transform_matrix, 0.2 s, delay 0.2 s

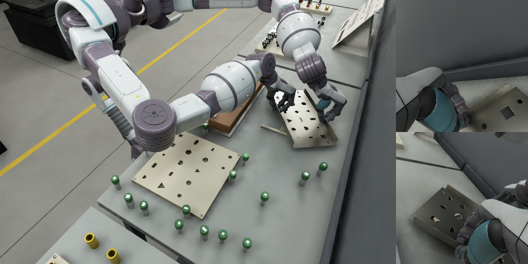R 711 171 873, 0 1 -100, 76 65 0, 0, tips 23 51 151, 30 68 153, 6 69 153. L 894 216 873, 1 1 -100, -76 -65 -1, 0, tips 22 -51 150, 29 -68 153, 6 -69 152. Base. Camera 925 -699 1567, -41 57 -71, 82 58 0
right matrix: -0.650 0.760 -0.001 0.711 0.760 0.650 0.008 0.171 0.007 0.005 -1.000 0.873; gripper: 0.000; thumb: 0.023 0.051 0.151; index: 0.030 0.068 0.153; middle: 0.006 0.069 0.153
left matrix: 0.648 -0.762 0.005 0.894 -0.762 -0.648 0.006 0.216 -0.001 -0.008 -1.000 0.873; gripper: 0.000; thumb: 0.022 -0.051 0.150; index: 0.029 -0.068 0.153; middle: 0.006 -0.069 0.152
base: 0.000 0.000 0.000

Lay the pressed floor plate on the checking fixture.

right matrix: -0.650 0.760 -0.002 0.712 0.760 0.650 0.006 0.171 0.006 0.002 -1.000 0.883; thumb: 0.024 0.070 0.144; index: 0.029 0.055 0.148; middle: 0.006 0.061 0.151
left matrix: 0.647 -0.762 0.003 0.894 -0.762 -0.647 0.005 0.217 -0.002 -0.005 -1.000 0.883; thumb: 0.024 -0.067 0.144; index: 0.029 -0.056 0.148; middle: 0.007 -0.064 0.150
